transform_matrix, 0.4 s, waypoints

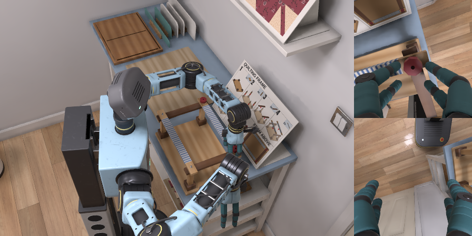R 360 -251 1137, 0 0 -100, 0 100 0, 112, tips 19 -66 131, 19 66 131, -19 66 131, -19 -66 131. L 461 56 1009, 0 0 -100, -2 -100 0, 40, tips 19 28 131, 19 -28 131, -19 -28 131, -19 28 131. Base. Camera 123 -807 2259, 8 64 -76, 99 -11 1
right matrix: -1.000 -0.001 -0.002 0.360 -0.001 1.000 0.002 -0.251 0.002 0.002 -1.000 1.137; gripper: 0.112; thumb: 0.019 -0.066 0.131; index: 0.019 0.066 0.131; middle: -0.019 0.066 0.131; ring: -0.019 -0.066 0.131
left matrix: 1.000 -0.018 -0.002 0.461 -0.018 -1.000 0.003 0.056 -0.002 -0.003 -1.000 1.009; gripper: 0.040; thumb: 0.019 0.028 0.131; index: 0.019 -0.028 0.131; middle: -0.019 -0.028 0.131; ring: -0.019 0.028 0.131
base: 0.000 0.000 0.000

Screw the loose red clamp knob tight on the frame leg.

right matrix: -1.000 -0.001 -0.002 0.360 -0.001 1.000 0.001 -0.251 0.002 0.001 -1.000 1.137
left matrix: 0.960 -0.279 0.004 0.462 -0.279 -0.960 0.003 0.062 0.003 -0.004 -1.000 1.008; gripper: 0.012; thumb: 0.018 0.019 0.131; index: 0.019 -0.019 0.131; middle: -0.019 -0.019 0.131; ring: -0.019 0.020 0.131
